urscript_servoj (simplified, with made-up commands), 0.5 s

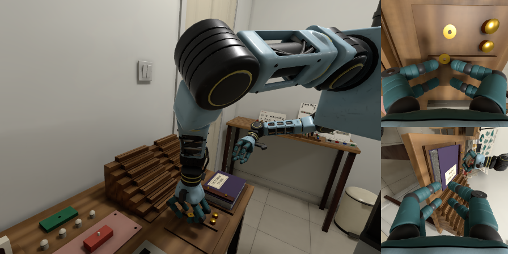R joints 33 24 -59 71 107 -63 -93, 407 32 90, -25 85 -47, -13 45 88, 12, tips 18 -14 131, 19 14 131, -19 14 131, -19 -14 131. L joints 37 86 -90 113 -119 45 -116, 273 399 17, -1 -1 -100, -91 -42 1, 18, tips 19 17 109, 19 -17 109, -19 -17 109, -19 17 109. Torso joints 813. Base. Camera -101 684 454, 78 -56 -28, -56 -83 8
right: servoj([0.5769, 0.4146, -1.0283, 1.2462, 1.8704, -1.0983, -1.6185])
right: rq_move(227)
right: set_thumb([0.018, -0.014, 0.131])
right: set_index([0.019, 0.014, 0.131])
right: set_middle([-0.019, 0.014, 0.131])
right: set_ring([-0.019, -0.014, 0.131])
left: servoj([0.6516, 1.5069, -1.5663, 1.9642, -2.0815, 0.7801, -2.0328])
left: rq_move(214)
left: set_thumb([0.019, 0.017, 0.109])
left: set_index([0.019, -0.017, 0.109])
left: set_middle([-0.019, -0.017, 0.109])
left: set_ring([-0.019, 0.017, 0.109])
set_torso([0.813])
set_base([0.000, 0.000, 0.0000])

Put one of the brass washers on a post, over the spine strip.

right: servoj([0.5780, 0.4125, -1.0284, 1.2428, 1.8708, -1.0994, -1.6192])
left: servoj([0.6355, 1.4717, -1.5749, 1.9209, -2.0992, 0.7557, -2.0256])
left: rq_move(246)
left: set_thumb([0.019, 0.009, 0.109])
left: set_index([0.019, -0.009, 0.109])
left: set_middle([-0.019, -0.009, 0.109])
left: set_ring([-0.019, 0.009, 0.109])
set_base([0.000, 0.000, -0.0002])
